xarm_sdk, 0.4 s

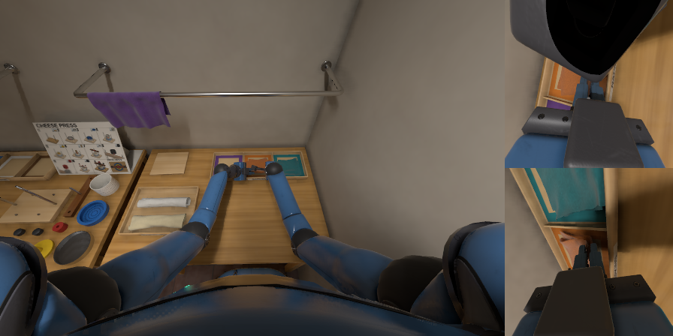R 662 -111 42, 57 0 -82, -82 1 -57, 9. L 660 -13 47, 45 -62 -65, -82 1 -57, 9. Base. Camera 104 -2 832, 59 -2 -80, -3 -100 0
right.set_servo_cartesian([662.2, -110.8, 42.3, -144.9, 0.1, -90.4])
right.set_gripper_position(81)
left.set_servo_cartesian([659.6, -13.0, 46.6, -138.7, -30.1, -114.3])
left.set_gripper_position(82)
base.move(0.0, 0.0, 0.0)

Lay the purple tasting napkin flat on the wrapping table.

right.set_servo_cartesian([666.5, -110.9, 46.0, -144.9, 0.1, -90.4])
right.set_gripper_position(182)
left.set_servo_cartesian([663.8, -12.6, 50.3, -138.7, -30.1, -114.3])
left.set_gripper_position(164)
base.move(0.1, 0.0, 0.0)
